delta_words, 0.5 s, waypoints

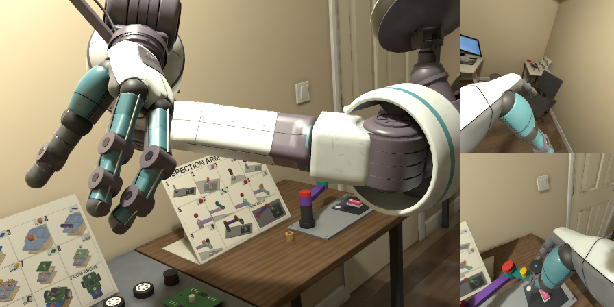R 375 543 1681, -64 76 -4, -6 0 100, 18, tips 21 31 153, 23 83 155, 9 56 78. L -157 137 432, -53 70 -48, -67 0 74, 119, tips 21 14 152, 30 -130 154, 6 -130 154. Base. Camera 720, -3 27 96, 99 10 0

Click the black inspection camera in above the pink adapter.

R left 2 down 10 away 1 tipaway 0 close 15t501514497i502486497m500500500 L right 0t500500500i500500500m500500500 B500500500
